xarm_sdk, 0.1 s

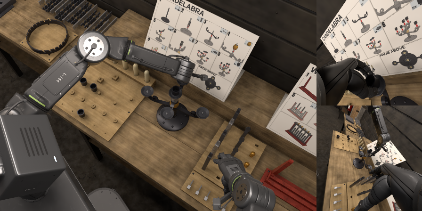R 471 -226 324, 0 0 -100, 44 90 0, 81, tips 13 -10 103, 18 89 104, 3 89 105, -11 90 102, -24 88 86. L 658 167 201, 0 -1 -100, -65 -76 1, 30, tips 12 -17 105, 20 -60 105, 5 -60 105, -8 -34 56, -18 -33 50. Base. Camera 188 -290 1190, 28 37 -89, 80 -59 1
right.set_servo_cartesian([471.3, -226.2, 324.0, 180.0, -0.1, 153.8])
right.set_gripper_position(850)
right.move_thumb(12.5, -10.3, 103.3)
right.move_index(17.7, 89.0, 104.3)
right.move_middle(3.3, 89.5, 105.3)
right.move_ring(-10.5, 89.9, 102.2)
right.move_little(-23.7, 87.9, 85.8)
left.set_servo_cartesian([657.8, 167.5, 201.3, 179.6, -0.3, -40.5])
left.set_gripper_position(320)
left.move_thumb(11.8, -16.8, 104.8)
left.move_index(20.0, -59.7, 105.2)
left.move_middle(5.4, -59.7, 105.2)
left.move_ring(-8.4, -34.1, 55.7)
left.move_little(-18.3, -32.7, 50.4)
base.move(0.0, 0.0, 0.0)

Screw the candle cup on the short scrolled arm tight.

right.set_servo_cartesian([471.6, -227.1, 323.7, 180.0, -0.1, 153.8])
left.set_servo_cartesian([656.2, 164.6, 201.5, 180.0, 0.1, -26.8])
left.set_gripper_position(269)
left.move_thumb(12.8, -16.8, 104.8)
left.move_index(20.0, -54.7, 105.2)
left.move_middle(5.4, -54.7, 105.1)
left.move_ring(-8.4, -34.2, 56.0)
left.move_little(-18.2, -32.7, 50.5)
